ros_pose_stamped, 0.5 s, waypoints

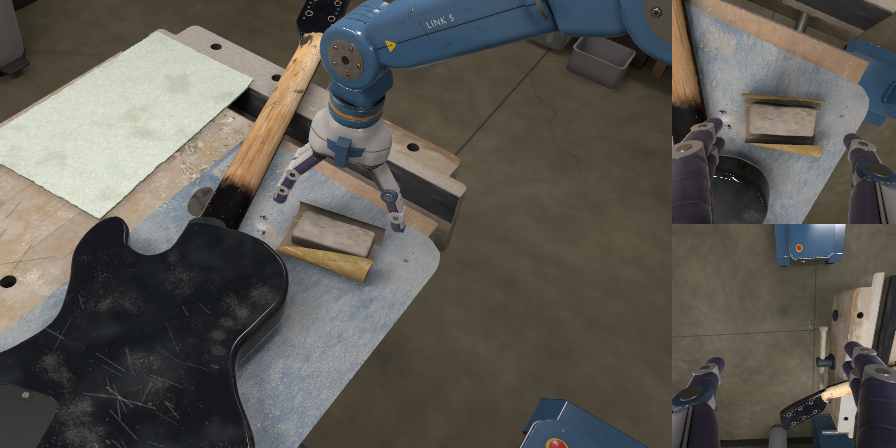R 661 -225 215, 0 0 -100, 0 100 0, 126, tips 0 -75 146, 12 74 147, -12 74 147. L 626 225 78, 1 0 -100, -96 -29 -1, 126, tips 0 75 145, 12 -74 147, -12 -74 147. Camera 325 786 739, 32 -59 -74, -82 -56 9
right_pose: {position: {x: 0.6610, y: -0.2249, z: 0.2152}, orientation: {x: 0.000, y: -1.000, z: 0.000, w: 0.000}}
right_gripper: {position: 0.1261}
right_thumb: {thumb_x: 0.0000, thumb_y: -0.0749, thumb_z: 0.1456}
right_index: {index_x: 0.0115, index_y: 0.0736, index_z: 0.1467}
right_middle: {middle_x: -0.0115, middle_y: 0.0736, middle_z: 0.1467}
left_pose: {position: {x: 0.6262, y: 0.2255, z: 0.0784}, orientation: {x: -0.802, y: 0.597, z: -0.003, w: 0.003}}
left_gripper: {position: 0.1261}
left_thumb: {thumb_x: 0.0000, thumb_y: 0.0751, thumb_z: 0.1454}
left_index: {index_x: 0.0115, index_y: -0.0741, index_z: 0.1465}
left_middle: {middle_x: -0.0115, middle_y: -0.0741, middle_z: 0.1465}

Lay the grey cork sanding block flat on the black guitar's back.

right_pose: {position: {x: 0.6608, y: -0.2249, z: 0.2149}, orientation: {x: 0.000, y: -1.000, z: 0.000, w: 0.001}}
left_pose: {position: {x: 0.6286, y: 0.2254, z: 0.0503}, orientation: {x: -0.798, y: 0.603, z: -0.002, w: 0.002}}
left_gripper: {position: 0.1178}
left_thumb: {thumb_x: 0.0000, thumb_y: 0.0665, thumb_z: 0.1467}
left_index: {index_x: 0.0115, index_y: -0.0662, index_z: 0.1473}
left_middle: {middle_x: -0.0115, middle_y: -0.0662, middle_z: 0.1473}
